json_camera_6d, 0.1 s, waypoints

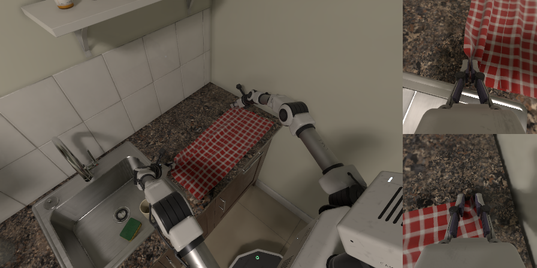R 217 -192 1335, -37 6 93, 81 -48 35, 23. L -148 156 1023, 40 -6 91, 86 37 -35, 4. Camera 1835, -3 -64 -76
{"right": {"position": [0.217, -0.192, 1.335], "rotation": [-0.463, -0.877, -0.129, 0.807, -0.478, 0.347], "gripper": 0.023}, "left": {"position": [-0.148, 0.156, 1.023], "rotation": [0.320, -0.926, -0.203, 0.859, 0.373, -0.351], "gripper": 0.004}}

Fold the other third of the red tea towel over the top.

{"right": {"position": [0.217, -0.189, 1.337], "rotation": [-0.464, -0.876, -0.130, 0.807, -0.478, 0.347], "gripper": 0.013}, "left": {"position": [-0.148, 0.156, 1.023], "rotation": [0.325, -0.922, -0.209, 0.855, 0.381, -0.352], "gripper": 0.007}}
